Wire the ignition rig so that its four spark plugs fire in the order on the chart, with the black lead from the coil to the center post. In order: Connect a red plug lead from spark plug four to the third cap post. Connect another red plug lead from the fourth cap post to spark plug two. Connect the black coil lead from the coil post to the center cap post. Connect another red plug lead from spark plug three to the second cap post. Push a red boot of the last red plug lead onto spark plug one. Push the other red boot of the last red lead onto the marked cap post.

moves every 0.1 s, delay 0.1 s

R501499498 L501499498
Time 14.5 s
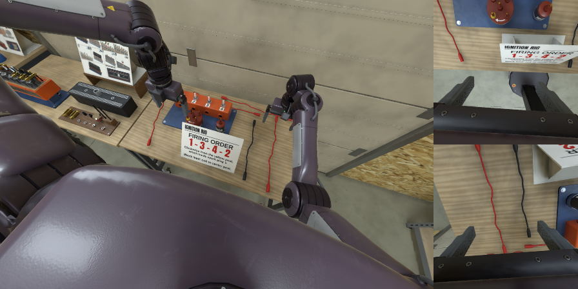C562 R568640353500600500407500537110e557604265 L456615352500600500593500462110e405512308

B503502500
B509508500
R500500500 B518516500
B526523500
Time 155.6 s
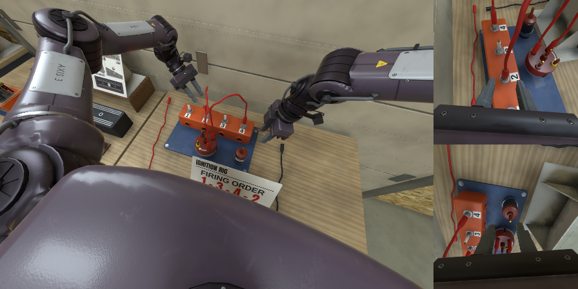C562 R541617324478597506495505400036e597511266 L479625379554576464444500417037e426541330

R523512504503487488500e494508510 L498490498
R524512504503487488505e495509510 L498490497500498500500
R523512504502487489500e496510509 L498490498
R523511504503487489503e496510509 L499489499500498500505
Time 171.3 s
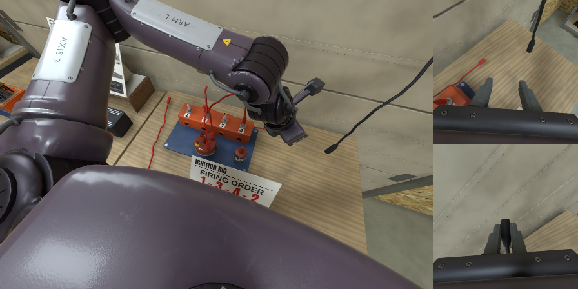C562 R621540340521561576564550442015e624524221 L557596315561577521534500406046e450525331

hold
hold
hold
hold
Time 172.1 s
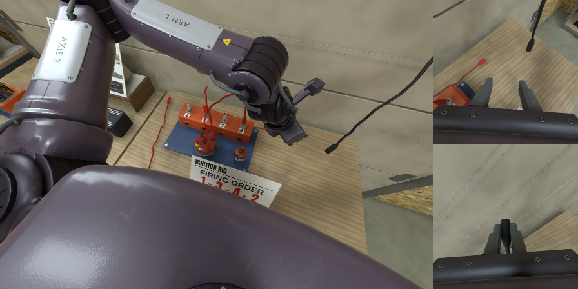C562 R621540340521561576564550442015e624524221 L557596315561577521534500406046e450525331

hold
hold
hold
hold
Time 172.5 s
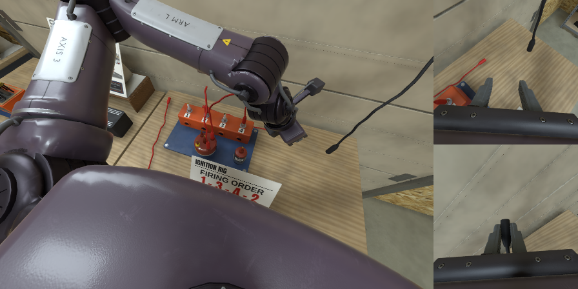C562 R621540340521561576564550442015e624524221 L557596315561577521534500406046e450525331

hold
hold
hold
hold
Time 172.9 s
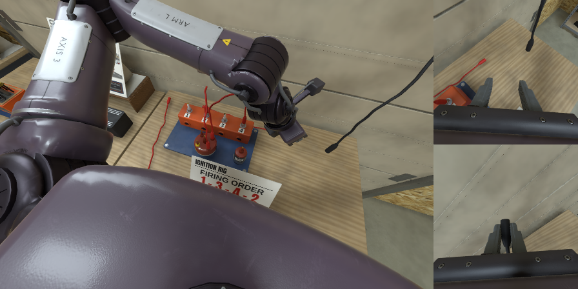C562 R621540340521561576564550442015e624524221 L557596315561577521534500406046e450525331

hold
hold
hold
hold
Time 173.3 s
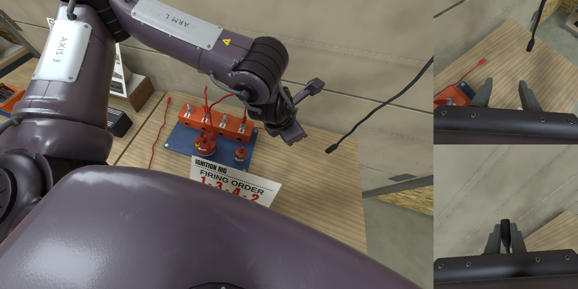C562 R621540340521561576564550442015e624524221 L557596315561577521534500406046e450525331

hold
hold
hold
hold
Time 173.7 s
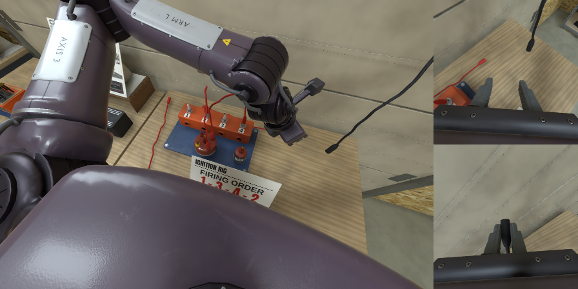C562 R621540340521561576564550442015e624524221 L557596315561577521534500406046e450525331

hold
hold
hold
hold
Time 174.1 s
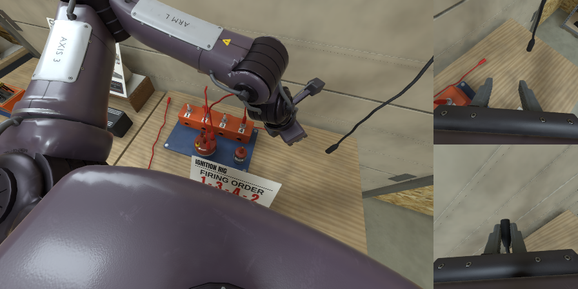C562 R621540340521561576564550442015e624524221 L557596315561577521534500406046e450525331

hold
hold
hold
hold
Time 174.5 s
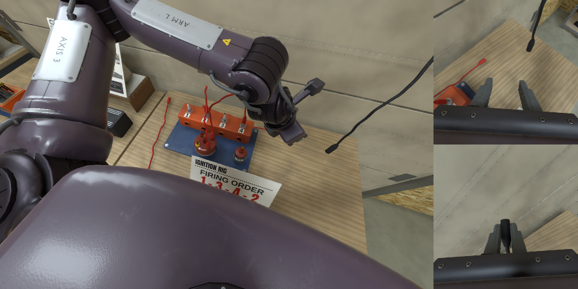C562 R621540340521561576564550442015e624524221 L557596315561577521534500406046e450525331

hold
hold
hold
hold
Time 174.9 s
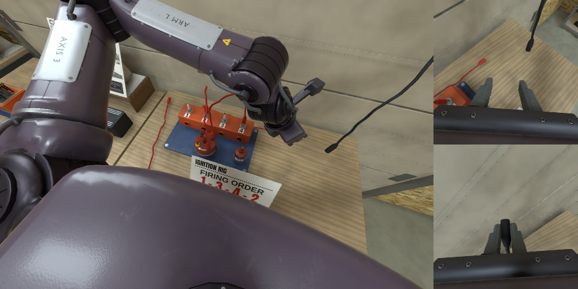C562 R621540340521561576564550442015e624524221 L557596315561577521534500406046e450525331

hold
hold
hold
hold
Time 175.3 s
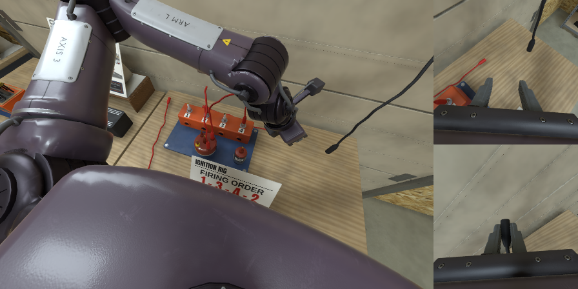C562 R621540340521561576564550442015e624524221 L557596315561577521534500406046e450525331

hold
hold
hold
hold
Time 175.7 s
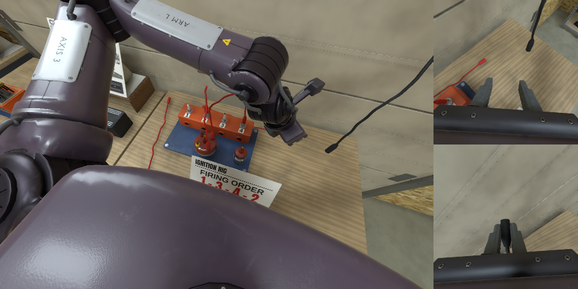C562 R621540340521561576564550442015e624524221 L557596315561577521534500406046e450525331

hold
hold
hold
hold
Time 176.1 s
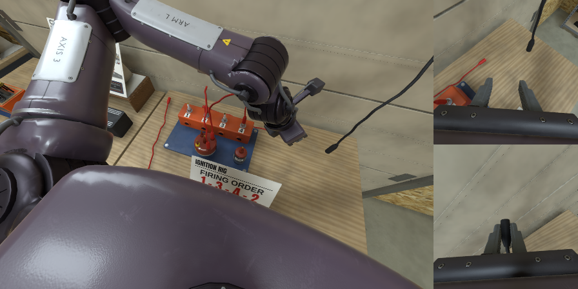C562 R621540340521561576564550442015e624524221 L557596315561577521534500406046e450525331

hold
hold
hold
hold
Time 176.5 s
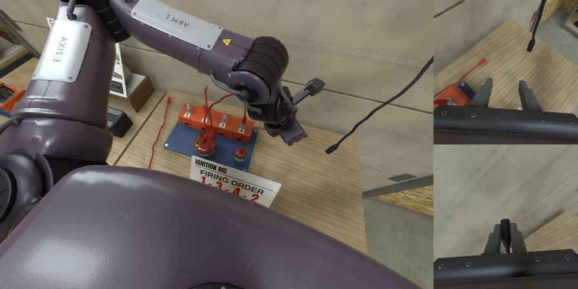C562 R621540340521561576564550442015e624524221 L557596315561577521534500406046e450525331

hold
hold
hold
hold
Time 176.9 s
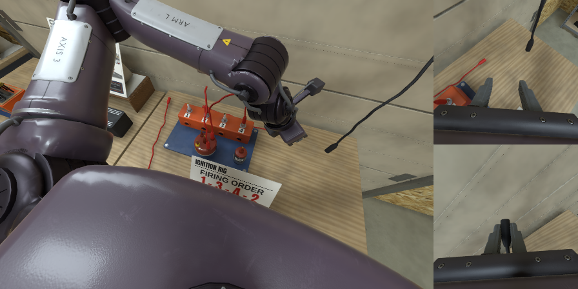C562 R621540340521561576564550442015e624524221 L557596315561577521534500406046e450525331

hold
hold
hold
hold
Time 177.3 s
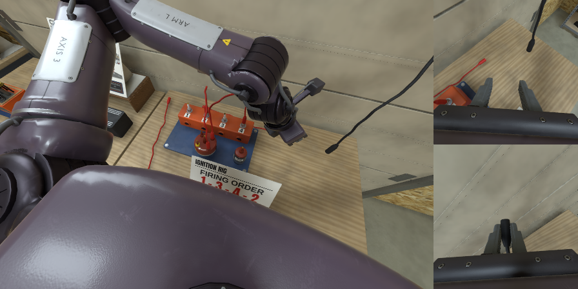C562 R621540340521561576564550442015e624524221 L557596315561577521534500406046e450525331

hold
hold
hold
hold
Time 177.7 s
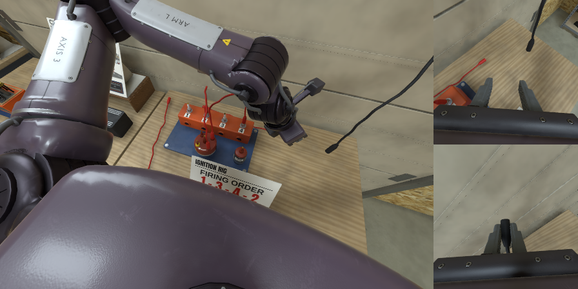C562 R621540340521561576564550442015e624524221 L557596315561577521534500406046e450525331

hold
hold
hold
hold
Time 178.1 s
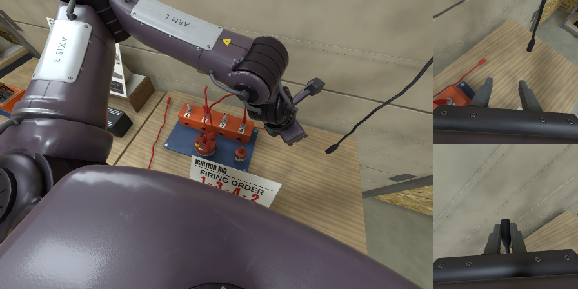C562 R621540340521561576564550442015e624524221 L557596315561577521534500406046e450525331

hold
hold
hold
hold
